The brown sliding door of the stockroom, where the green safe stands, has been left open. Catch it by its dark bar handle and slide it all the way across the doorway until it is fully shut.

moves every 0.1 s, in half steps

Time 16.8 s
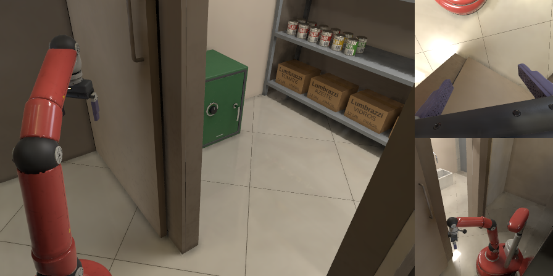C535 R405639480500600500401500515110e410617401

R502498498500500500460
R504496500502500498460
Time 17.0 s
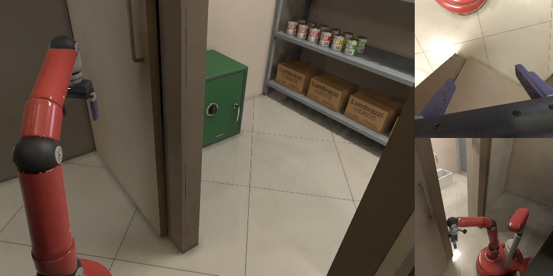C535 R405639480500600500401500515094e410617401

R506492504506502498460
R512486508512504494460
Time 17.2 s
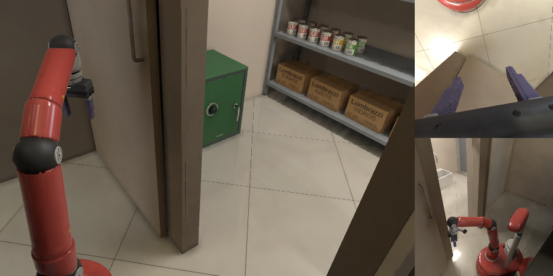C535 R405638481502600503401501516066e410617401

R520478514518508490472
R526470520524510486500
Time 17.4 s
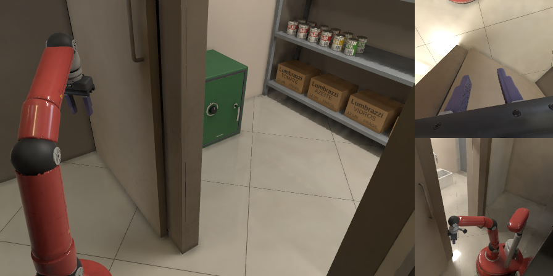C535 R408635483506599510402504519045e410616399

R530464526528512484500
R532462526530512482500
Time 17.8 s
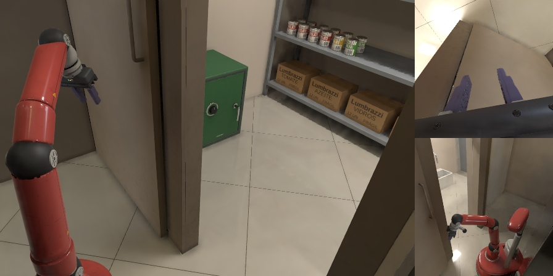C535 R414627489521593530405512530045e409616396

R530462524530512482500
R530462524530512482500
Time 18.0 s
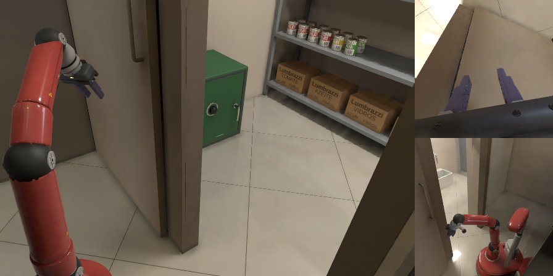C535 R418623491529587539408515536045e409616394

R530462522530512482500
R528462522532510482500
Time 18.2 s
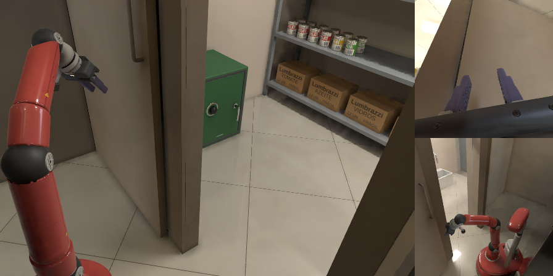C535 R421619494537580547411516542045e409615392

R528460522532510482500
R528460520530512482500
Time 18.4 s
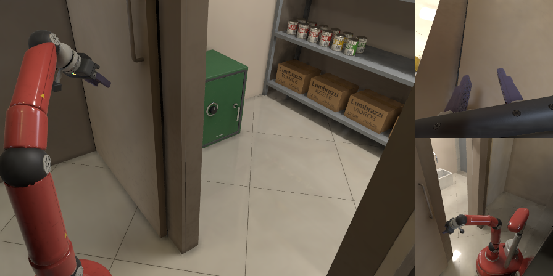C535 R424615497544571555414517547045e408615390

R528462520530512482500
R526462520530512480500
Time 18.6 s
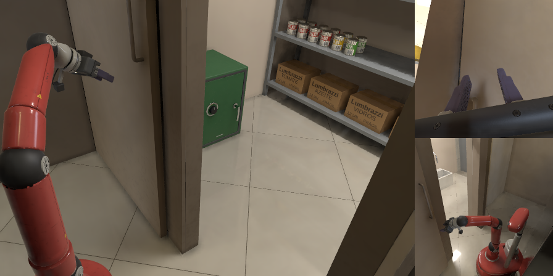C535 R427611499552561560417518553045e408615388

R524462518530512482500
R524462518530512482500
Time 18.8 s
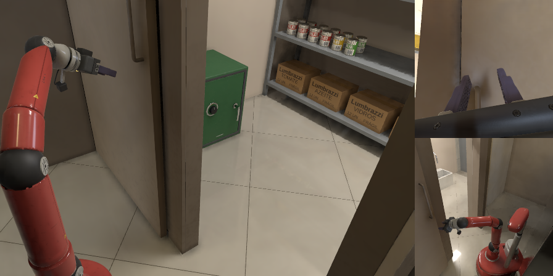C535 R429607502558551564421517559045e408615387

R526462518532512482500
R524462518532512482500
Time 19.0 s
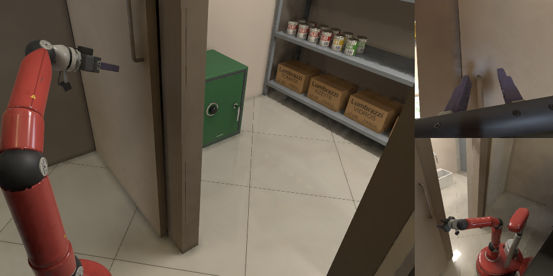C535 R432603504564539566425515565045e408615386

R524462514530512482500
R524462514530512482500
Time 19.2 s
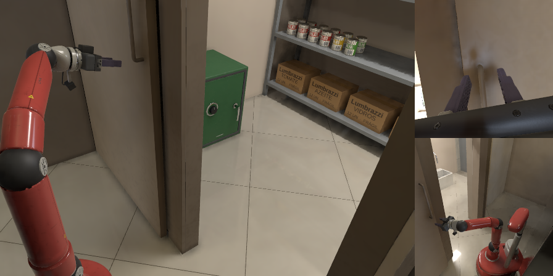C535 R434598506570526566429512570045e408615387

R522464514530512482500
R520466514530512482500
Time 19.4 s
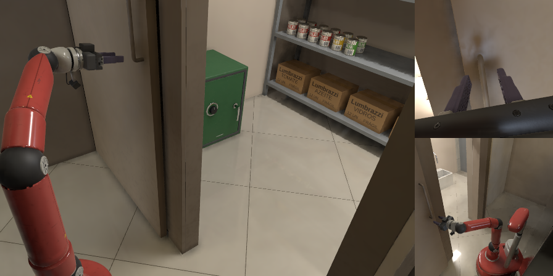C535 R436595507574514565433509574045e408615388

R522464512530512482500
R518468510526510484500
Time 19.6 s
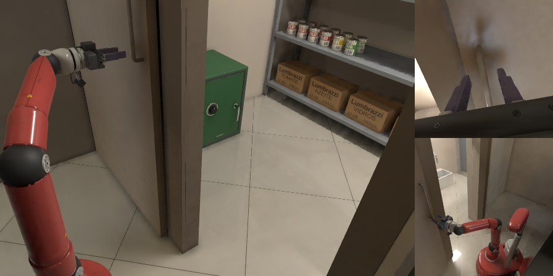C535 R439591509578502563437505578045e408615389

R514474506522508486500
R510480504516506490500
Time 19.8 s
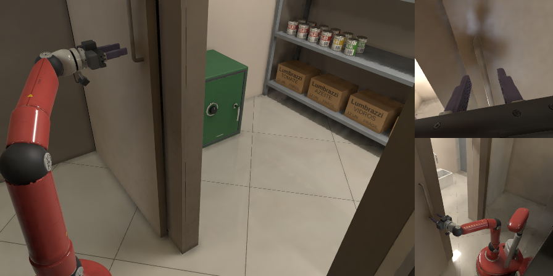C535 R440588510579494561439502579045e408615391

R508486502510504494500
R504492498506502496500
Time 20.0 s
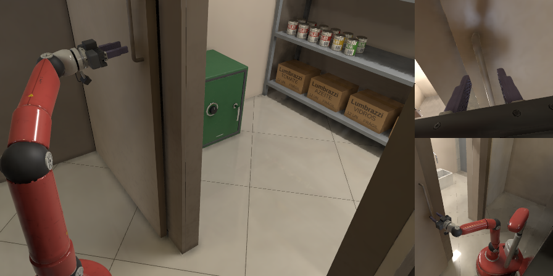C535 R440587510580490560440500580045e408615392

hold
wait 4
R504498496
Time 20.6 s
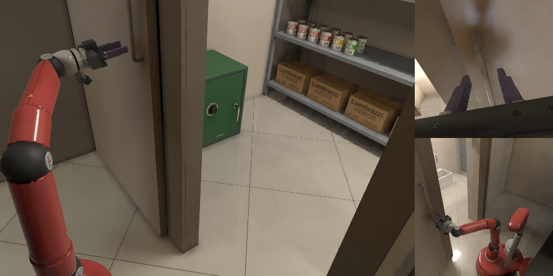C535 R440587510580490559440500580045e408615392

hold
hold
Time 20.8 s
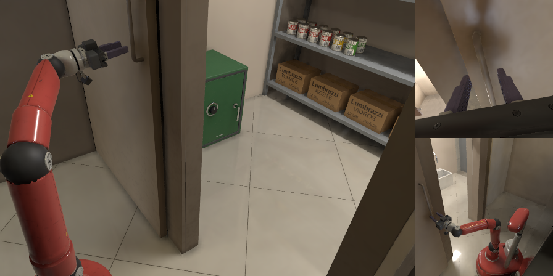C535 R440587510580490559440500580045e408615392

hold
R510498506
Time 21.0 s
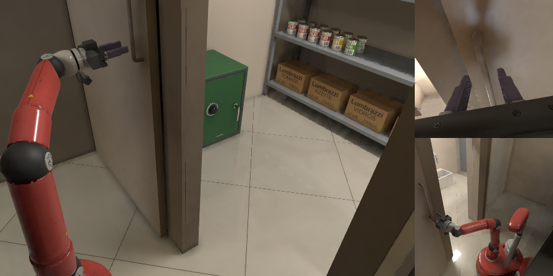C535 R441587510580490559440500580045e408615392

R518496512
R528496520
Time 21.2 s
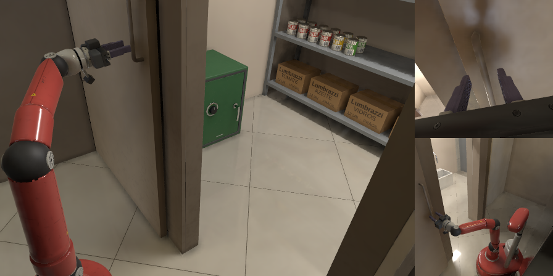C535 R443587512580490559440500580045e408615393

R536494524
R536496524
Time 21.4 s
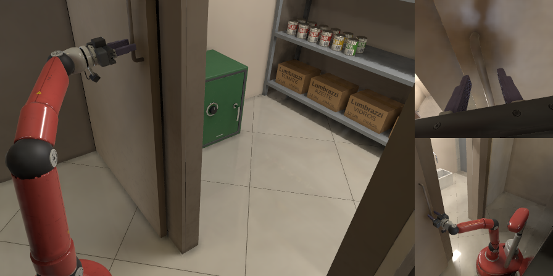C535 R447586515580490559440500580045e409616396

R530494520
R522496512
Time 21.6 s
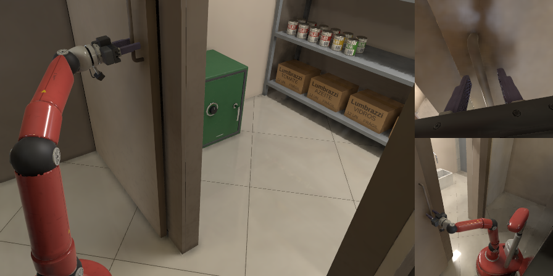C535 R450586517580490559440500580045e410616399

R514496506
hold
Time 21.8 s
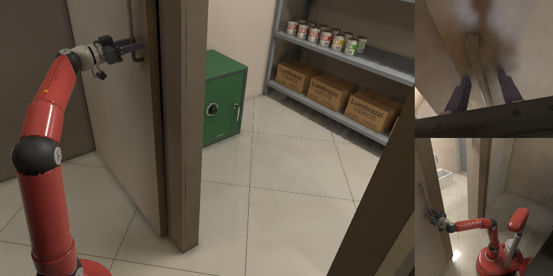C535 R451586518580490559440500580045e410616400

hold
R502500498500500500460
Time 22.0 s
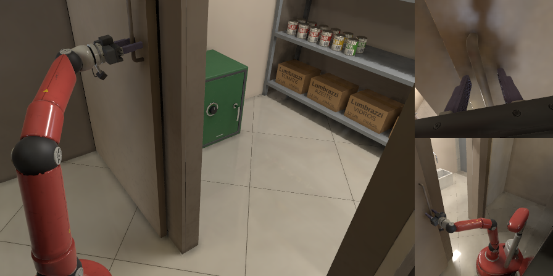C535 R451586518580490559440500580045e410616400

R504498498500500500460
R504498498500500500460
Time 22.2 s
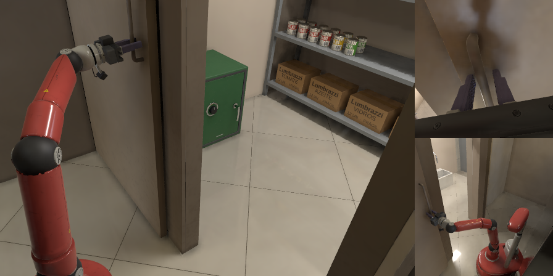C535 R451586518580490559440501580023e410616400

R502498498500500500470
hold
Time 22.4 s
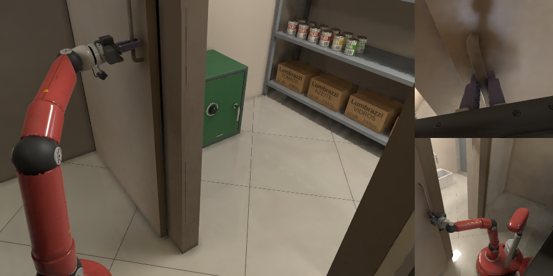C535 R451586518580490559440501580014e410616400

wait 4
R506498492
R514498482
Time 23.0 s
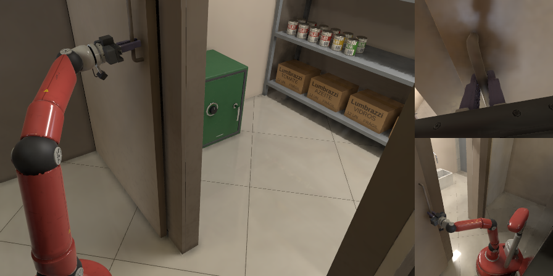C535 R451586518580490560440500580014e410616399

R526500466
R540500446
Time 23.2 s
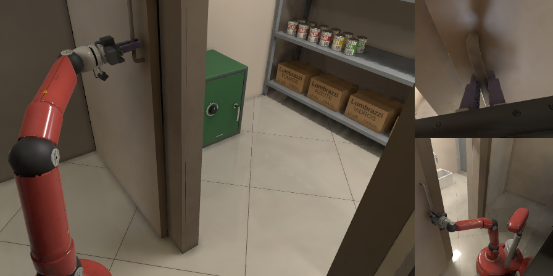C535 R453586516579489561439500579014e410616397

R554500428
R564500414500504502500
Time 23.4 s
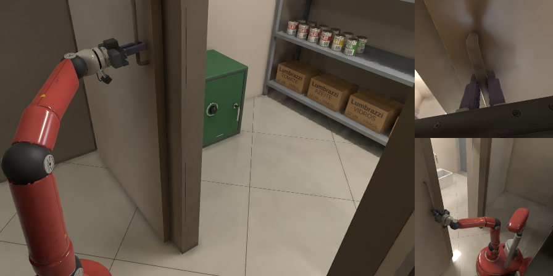C535 R458586509579489561439500579014e410615391

R572500404
R576498400
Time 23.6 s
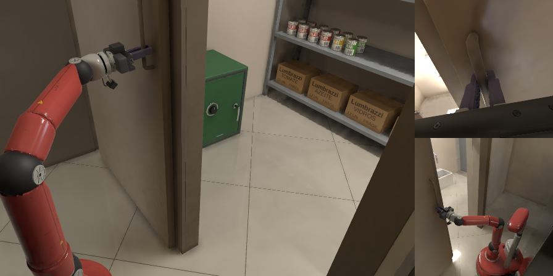C535 R465586500579489561439500579014e408615382

R574498402
R574498402
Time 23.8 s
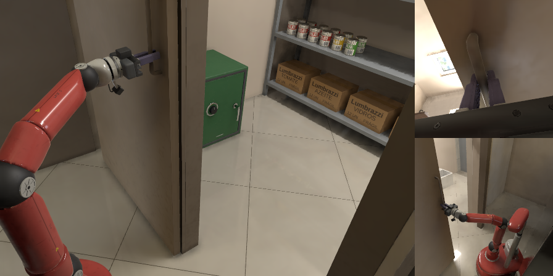C535 R472586490579490561439500579014e407615375

R574498404
R574498402
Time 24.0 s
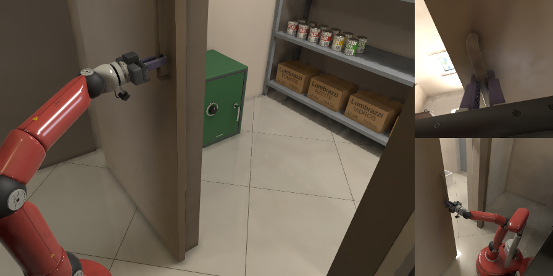C535 R478586481578490561439500579014e405616368

R576498400
R579498398
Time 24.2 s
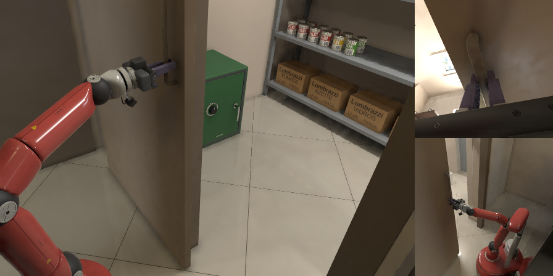C535 R485586472578490561438500579014e404617362

R579498398
R578498400
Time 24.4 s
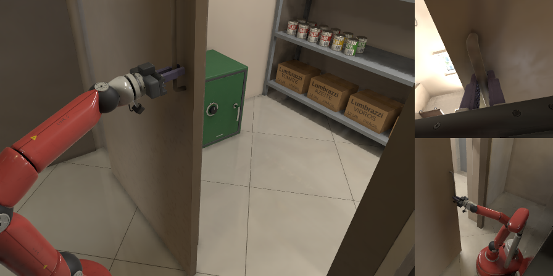C535 R492586462579490561439500579014e403618357

R576498400
R576498402
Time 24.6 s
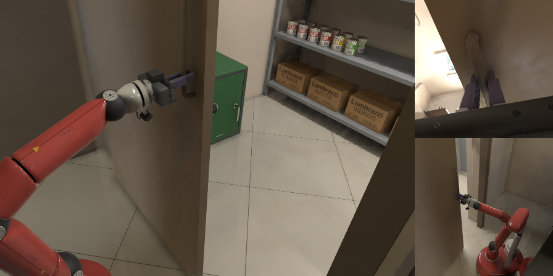C535 R499586453579490561439500579014e403620353

R576498400
R578498400
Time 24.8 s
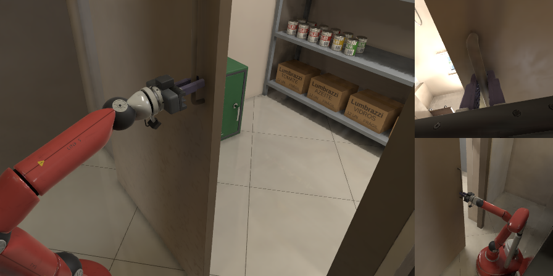C535 R506586444579490561439500579014e406621348

R579498398e546524444
R579496398e554530440
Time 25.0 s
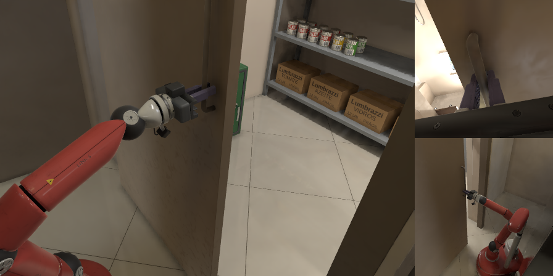C535 R513586434579490561439500579014e411624341

R576496400e558536440
R576496402e564542442
